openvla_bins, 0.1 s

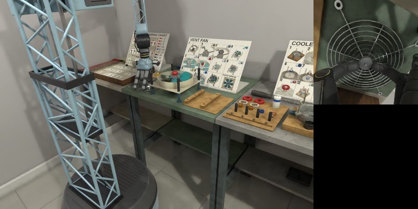R -64 -144 1435, 8 89 44, -38 44 -82, 29, tips 0 -28 158, 30 122 159, 0 24 160, -30 122 160. Camera 1322, -8 -89 -45

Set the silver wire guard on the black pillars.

128 128 128 128 128 128 24 128 128 128 128 127 129 128 128 128 128 129 127
